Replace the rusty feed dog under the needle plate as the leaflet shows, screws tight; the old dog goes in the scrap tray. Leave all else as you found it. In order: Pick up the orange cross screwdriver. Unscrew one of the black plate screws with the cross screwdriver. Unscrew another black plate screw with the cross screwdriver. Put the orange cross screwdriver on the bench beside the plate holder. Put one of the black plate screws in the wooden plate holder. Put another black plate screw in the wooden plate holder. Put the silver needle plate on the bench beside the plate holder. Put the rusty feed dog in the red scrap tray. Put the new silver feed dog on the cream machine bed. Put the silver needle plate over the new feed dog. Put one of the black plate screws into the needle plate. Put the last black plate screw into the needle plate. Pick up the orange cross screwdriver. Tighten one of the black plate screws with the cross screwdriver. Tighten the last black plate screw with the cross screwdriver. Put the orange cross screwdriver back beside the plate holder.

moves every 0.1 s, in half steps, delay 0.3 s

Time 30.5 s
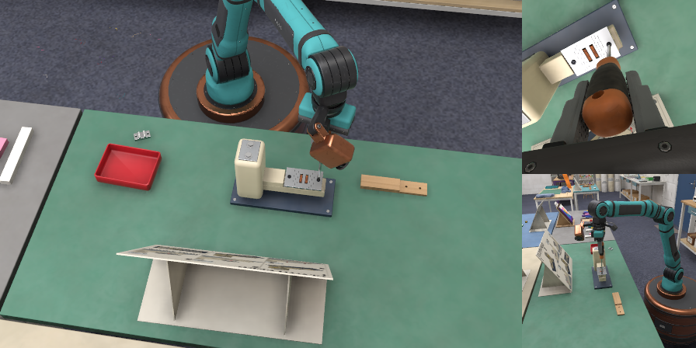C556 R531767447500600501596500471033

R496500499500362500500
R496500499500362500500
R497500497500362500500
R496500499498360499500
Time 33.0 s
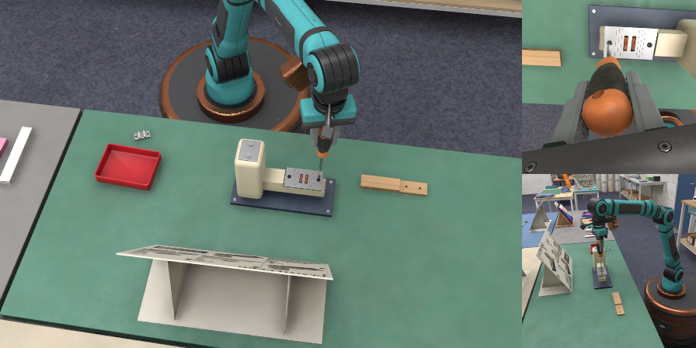C556 R531764446499600500401499488033

R497498503500634500500
R499498504500636500500
R498496506498636499500
R498496506498636499500
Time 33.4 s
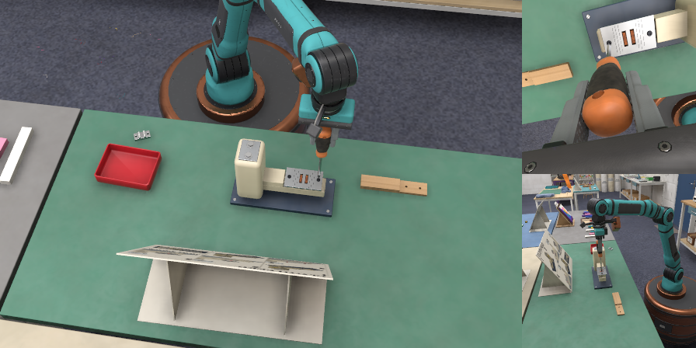C556 R530764446500600500403499525033

R498496506498636499500
R494496504499636497500
R494496504499638497500
R498496506498638499500
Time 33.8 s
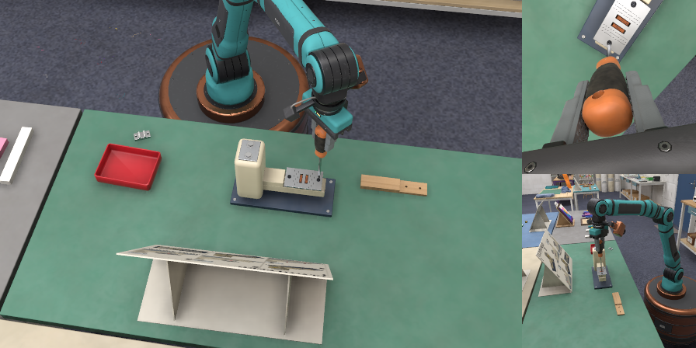C556 R530765447499600500457499590033

R500496504500638500500
R501496503500636500500
R499496504498636499500
R498496506498636499500
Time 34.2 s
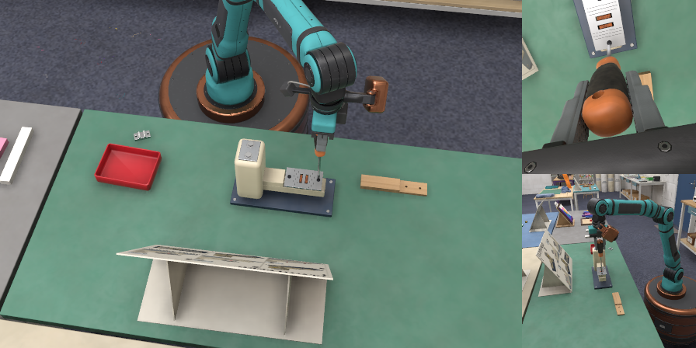C556 R529765447500600500524500597033

R502496507497638501500
R501496503500638500500
R500496500500638500500
R498496499500636500500
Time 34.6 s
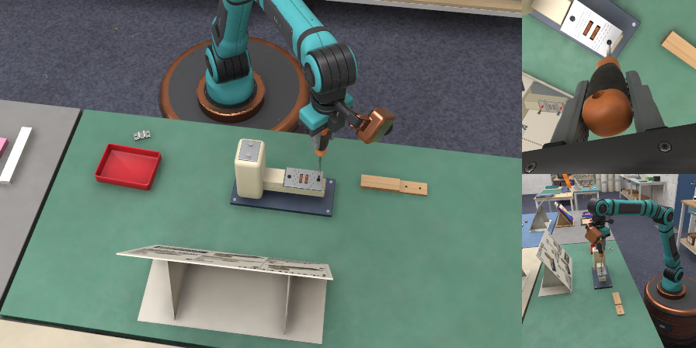C556 R530765447500600500586500552033

R499496502499636502500
R501496503499636502500
R502498501499638502500
R500496500500638500500
